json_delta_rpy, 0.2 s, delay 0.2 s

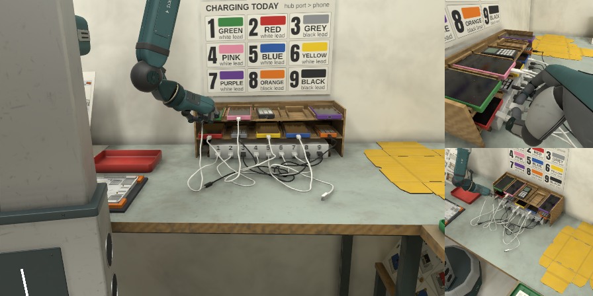R 287 -360 946, 63 -15 -77, -23 -97 0, 2, tips 18 34 107, 19 56 108, 7 45 63. Base. Camera -742 -262 1178, 95 -14 -29, -15 -99 -3

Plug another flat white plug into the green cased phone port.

{"arm": {"position": {"x": 0.7, "y": -0.6, "z": -0.1}, "grip": 0.00}}
